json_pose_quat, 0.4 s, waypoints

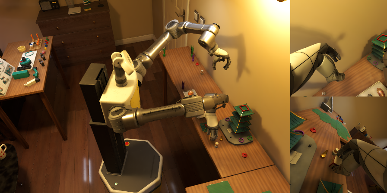R 613 -53 815, 1 -17 -99, 7 -98 17, 29, tips 15 29 134, 26 74 135, 7 74 135, -11 44 68. L 637 249 1123, 0 0 -100, -96 -28 0, 51, tips 13 -17 134, 26 -84 136, 7 -84 135, -11 -43 71. Base. Camera 424 -972 1995, -17 71 -68, 98 16 -8
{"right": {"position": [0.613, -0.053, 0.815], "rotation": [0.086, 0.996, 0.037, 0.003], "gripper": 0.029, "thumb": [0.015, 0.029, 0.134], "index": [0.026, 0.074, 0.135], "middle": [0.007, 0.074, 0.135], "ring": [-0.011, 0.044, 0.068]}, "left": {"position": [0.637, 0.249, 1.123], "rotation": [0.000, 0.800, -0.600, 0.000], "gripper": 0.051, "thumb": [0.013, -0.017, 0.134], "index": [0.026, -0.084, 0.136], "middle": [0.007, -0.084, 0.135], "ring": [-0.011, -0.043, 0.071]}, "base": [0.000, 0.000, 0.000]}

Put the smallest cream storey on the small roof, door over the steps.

{"right": {"position": [0.627, -0.051, 0.864], "rotation": [0.086, 0.989, 0.118, 0.009], "gripper": 0.015, "thumb": [0.016, 0.048, 0.129], "index": [0.025, 0.064, 0.133], "middle": [0.007, 0.065, 0.132], "ring": [-0.011, 0.044, 0.063]}}
